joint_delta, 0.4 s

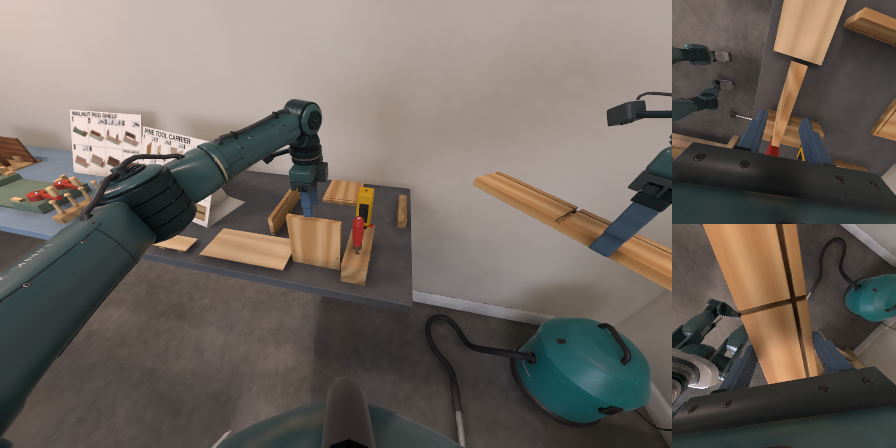R joints 135 75 -111 109 -68 106 3, 367 -366 346, -1 8 -100, 53 -85 -7, 75. L joints 88 8 -76 46 80 -99 -61, 606 83 219, -1 -1 -100, 99 -15 -1, 45. Torso joints 439. Base. Head 2 39. Camera 115 3 558, 78 3 -63, 4 -100 0

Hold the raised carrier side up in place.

R497442480511553427612490 L502550544567536465652500 B500500500
